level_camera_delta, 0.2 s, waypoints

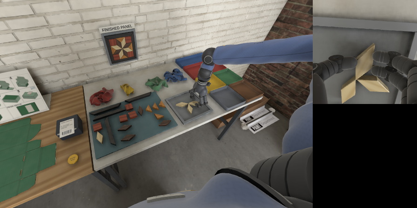R 287 710 651, 1 100 0, 45 0 -89, 26, tips 0 -26 160, 15 23 160, -15 23 161. Camera 1539, 0 74 67, 100 0 0

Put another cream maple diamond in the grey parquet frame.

R500506500500500500485t500516491i500488495m500487494
